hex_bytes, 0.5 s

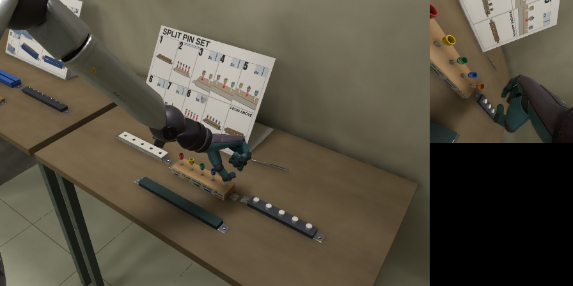R 60 630 692, 49 80 -34, 59 -2 81, 7, tips 17 31 106, 18 63 108, 7 43 74, -10 40 66, -21 39 60. Base. Camera 725, 0 61 79, 100 0 0

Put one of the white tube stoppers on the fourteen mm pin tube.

6E97B98B27C8C3082FEF4800800800800800800800800800800800800800800800800800800
